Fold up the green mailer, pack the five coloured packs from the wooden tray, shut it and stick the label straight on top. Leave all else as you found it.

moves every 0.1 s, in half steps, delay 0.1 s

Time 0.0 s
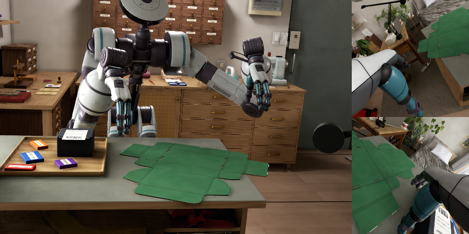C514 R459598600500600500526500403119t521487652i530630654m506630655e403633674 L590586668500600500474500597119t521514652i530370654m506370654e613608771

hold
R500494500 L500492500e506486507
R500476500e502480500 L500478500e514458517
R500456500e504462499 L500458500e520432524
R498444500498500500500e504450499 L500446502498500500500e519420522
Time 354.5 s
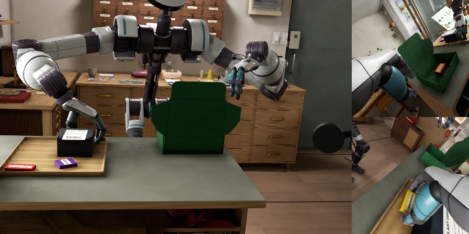C514 R421620619499600500596501527070t522512653i530603655m505603654e339551701 L568575658485594469540534585030t521467653i530417655m506416654e638587784

Rt500504500i500495500m500495500
Rt500499500i501500500m500499500
Rt500505500i500498500m500499500
Rt500511499i500495499m500498499
Rt500516499i499491499m500496499
R500496500t500514499
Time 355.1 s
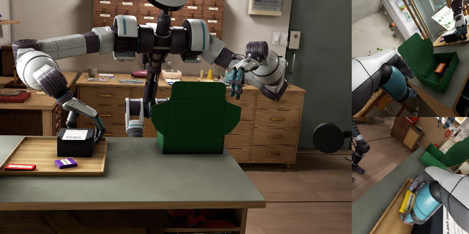C514 R421620619499600500596501527065t522515653i530600654m505601654e339551701 L568575658485594469540534585030t521467653i530417655m506416654e638587784

R500484500t501515499i500490499m500494499
R500468500
R500450500
R500442500
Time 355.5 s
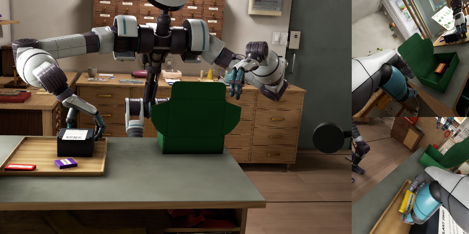C514 R421614619499600500596501527064t522515653i530600654m505600654e338549701 L568575658485594469540534585030t521467653i530417655m506416654e638587784

R500448500e498478498
R500466500e500484498
R500482498
hold
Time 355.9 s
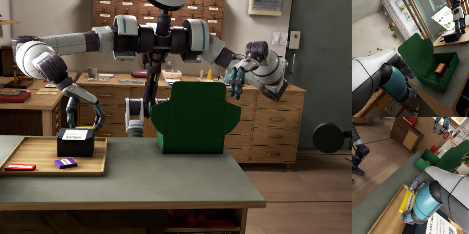C514 R421606619499600499596501527064t522515653i530599654m505600654e338546701 L569575659485594469540534585030t521467653i530417655m506416654e638587784

hold
hold
R500482502
R505462503
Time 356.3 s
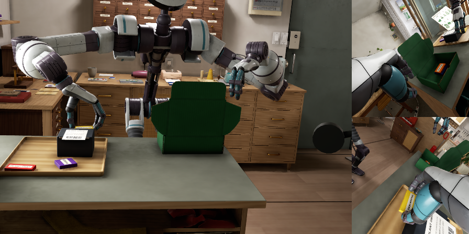C514 R421605619499600500596501527064t522515653i530599654m505600654e338546701 L568576658485594469540534585030t521467653i530417655m506416654e638587784

R521442502500502500500
R544438503
R577456506500502500500
R600484509500502500500e533502462
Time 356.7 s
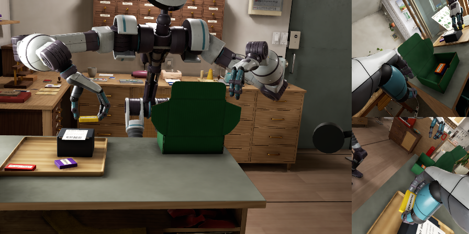C514 R430594620499600500597501525064t522515653i530599654m505600654e340545698 L568575659485594469540534585030t521467653i530417655m506416654e638587784

R611500511500504500500e536504459
R611500513e540508459
R609502513500502498500e544510458
R607500514500502498500e545508460
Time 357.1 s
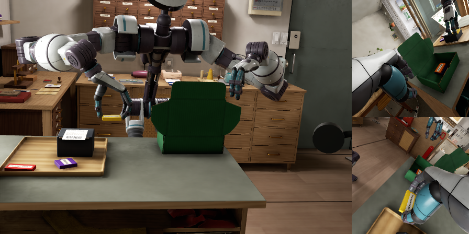C514 R452594622499600500597501524064t522515653i530599654m505600654e349546689 L568575658485594469540534585030t521467653i530417655m506416654e638587784

R607502512500504498500e548508459
R609502513e552510458
R609504511500504498500e560510454
R611506511e562510456
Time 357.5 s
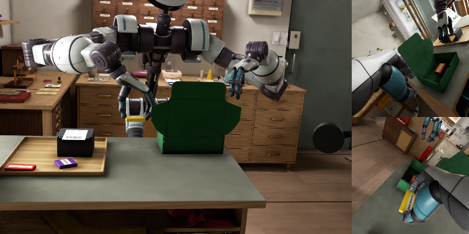C514 R475595625499600500598501521064t522515653i530599654m505600654e360548680 L568576658485594469540534585030t521467653i530417655m506416654e638587784

R609504511e565510457
R609500511500502498500e567506459
R607502512500504498500e569506461
R604504510e572504462
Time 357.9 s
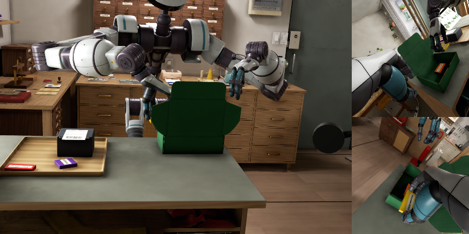C514 R497595627500600501598500519064t522515653i530599654m505600654e374549671 L568575658485594469540534585030t521467653i530417655m506416654e638587784

R594510510
R582514509
R562514505498502498500
R542512503
